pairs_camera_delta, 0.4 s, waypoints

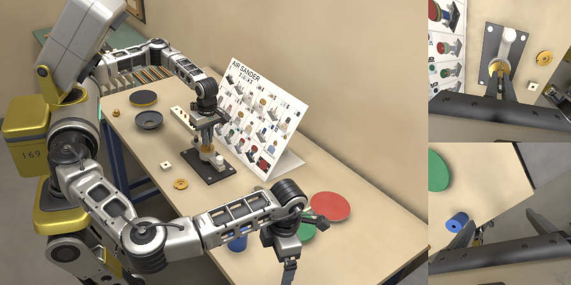R 147 275 903, -1 79 62, 22 60 -77, 110. L -24 -8 1350, 0 79 61, -83 34 -44, 10. Base. Camera 934, 0 -79 -62

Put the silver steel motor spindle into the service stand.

R: position x=+0 y=+1 z=+0 rotation rx=-0.1 ry=-0.1 rz=+0.1 | L: position x=+0 y=+5 z=+4 grip=-10 | base forward=-1 left=+0 turn_left=+0.0
